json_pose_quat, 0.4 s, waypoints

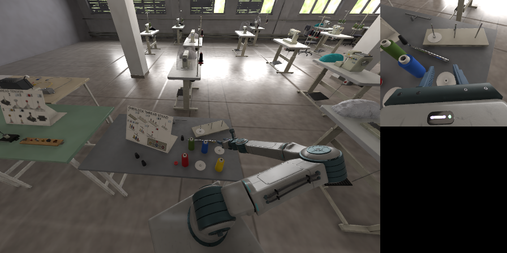R 431 -377 125, 77 -2 -64, -2 -100 1, 47. Base. Head -27 44. Camera -4 112 868, 64 -33 -70, -46 -89 0
{"arm": {"position": [0.431, -0.377, 0.125], "rotation": [0.008, 0.906, -0.008, 0.424], "gripper": 0.047}, "base": [0.000, 0.000, 0.000], "head": [-0.473, 0.770]}

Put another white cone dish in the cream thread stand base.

{"arm": {"position": [0.412, -0.383, 0.064], "rotation": [-0.015, 0.906, 0.034, 0.422]}, "head": [-0.472, 0.770]}
